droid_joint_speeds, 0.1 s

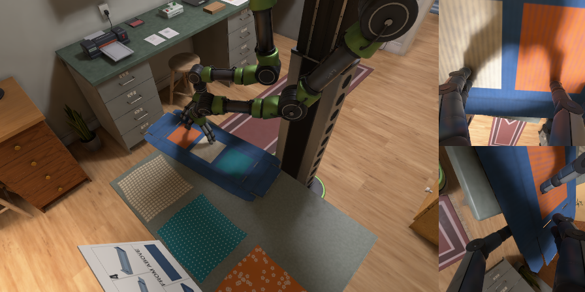R joints 57 -17 103 2 -95 -57, 299 -409 -8, 61 11 -79, 80 -10 60, 59, tips 0 -2 142, 12 74 146, -12 74 146. L joints -58 22 63 18 -49 151, 359 -281 15, 0 0 -100, 18 -98 0, 126, tips 0 75 145, 12 -75 146, -12 -75 146. Torso joints 718. Base. Camera 823 463 950, -39 -51 -77, -74 67 -7

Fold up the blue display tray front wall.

[0.00, -0.01, 0.08, 0.00, -0.06, 0.00, 0.53, 0.000, 0.000, 0.000, 0.000, 0.000, 0.000, 0.000, 0.000, 0.000, 0.00, 0.00, 0.01, 0.00, 0.00, 0.00, 0.00, 0.000, 0.000, 0.000, 0.000, 0.000, 0.000, 0.000, 0.012, 0.009, 0.000, 0.000, 0.000, 0.00]
